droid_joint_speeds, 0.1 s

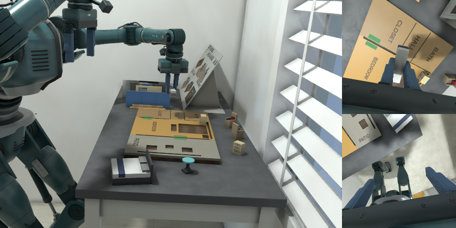R joints 109 41 -65 116 -58 115 -95, 316 -156 323, 0 0 -100, 0 -100 0, 110. L joints 94 56 -88 97 -89 99 -18, 471 305 141, -3 7 -100, 86 51 1, 19. Torso joints 330. Base. Camera 782 -1061 487, -21 93 -31, 97 24 7

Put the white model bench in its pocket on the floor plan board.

[0.02, -0.01, 0.00, -0.02, 0.01, 0.01, 0.00, 0.00, 0.01, -0.63, -0.12, -0.33, 0.00, -0.13, -0.19, 0.92, -0.008, 0.000, 0.000, 0.00]
